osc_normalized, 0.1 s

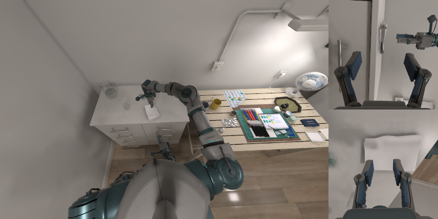R 605 -48 935, 0 -1 -100, -99 -17 0, 38. L 357 -45 865, 98 18 -5, 5 2 100, 80. Base. Head -15 58. Camera 63 -19 1701, 51 -14 -85, -26 -97 0

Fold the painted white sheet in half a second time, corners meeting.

[0.006, 0.024, -0.063, 0.000, 0.000, 0.000, 0.38, 0.000, 0.000, 0.000, 0.000, 0.000, 0.000, -0.66, 0.000, 0.000, 0.000, 0.000, 0.000]
